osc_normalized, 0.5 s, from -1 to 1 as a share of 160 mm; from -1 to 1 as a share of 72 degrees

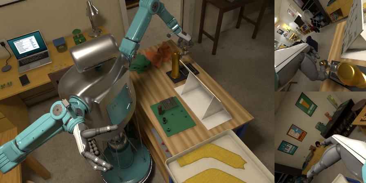R 408 -358 641, 93 37 0, 35 -89 -29, 96, tips 15 -12 123, 21 106 124, 4 106 125. L 243 671 251, 0 2 -100, -97 -25 0, 19, tips 17 -23 107, 17 -71 107, 6 -43 73. Base. Camera 695 -556 1223, -42 54 -73, 85 51 -11

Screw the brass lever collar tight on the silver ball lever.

[0.000, 0.000, 0.000, 0.000, 0.000, 0.000, -1.00, 0.000, 0.000, 0.000, 0.000, 0.000, 0.000, 0.000, 0.000, 0.000, -0.007, -0.011, 0.003, -0.015, 0.000, 0.406, 0.61, 0.000, 0.000, 0.000, 0.000, 0.000, 0.000, 0.000, -0.001, 0.006, 0.000, 0.000, 0.000]
